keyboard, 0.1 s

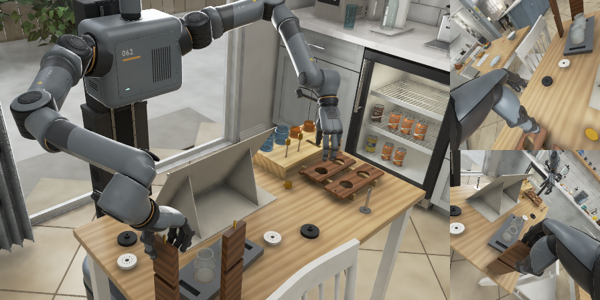R -111 688 742, 0 100 0, 67 0 74, 39, tips 17 19 124, 26 74 125, 6 74 124, -15 74 121. L 342 726 1257, 0 100 0, -14 0 99, 84, tips 16 4 124, 28 -96 125, 6 -97 124, -13 -40 66. Base. Camera 937, 2 51 86, 100 -3 0

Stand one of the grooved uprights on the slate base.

R> x7 thumb 0 1 0 index 0 -2 0 middle 0 -2 0 ring 0 -2 0
